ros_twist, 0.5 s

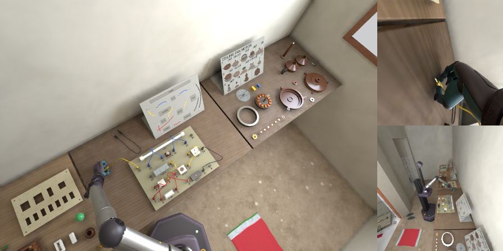R 656 288 1, 24 -49 -84, 90 44 0, 2, tips 17 32 106, 19 54 108, 7 44 66, -10 42 59, -21 41 53. Base. Camera 276 1 1323, 35 -21 -91, -31 -95 9

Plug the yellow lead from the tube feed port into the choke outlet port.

twist: {linear: {x: 0.028, y: 0.032, z: 0.000}, angular: {x: 0.00, y: 0.00, z: 0.08}}
gripper: {position: 0.000}
thumb: {thumb_x: 0.000, thumb_y: 0.000, thumb_z: 0.000}
index: {index_x: 0.000, index_y: 0.000, index_z: 0.000}
middle: {middle_x: 0.000, middle_y: 0.000, middle_z: 0.000}
ring: {ring_x: 0.000, ring_y: 0.000, ring_z: 0.000}
little: {little_x: 0.000, little_y: 0.000, little_z: 0.000}
cmd_vel: {linear: {x: 0.000, y: 0.000}, angular: {z: 0.000}}
